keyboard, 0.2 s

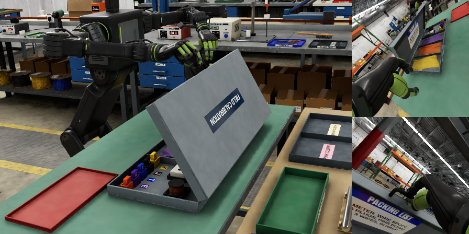R 61 335 1457, 72 59 -36, 53 -81 -26, 0, tips 14 34 124, 23 49 125, 6 50 124, -10 43 56, -22 42 51. L 123 435 1991, 6 97 -25, -23 26 94, 50, tips 15 -15 124, 24 -79 125, 6 -80 125, -10 -41 66, -21 -39 59. Base. Camera 679, -2 34 94, 100 5 0

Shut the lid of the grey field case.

R> a25 f16 w13 i1 j1 L> x1
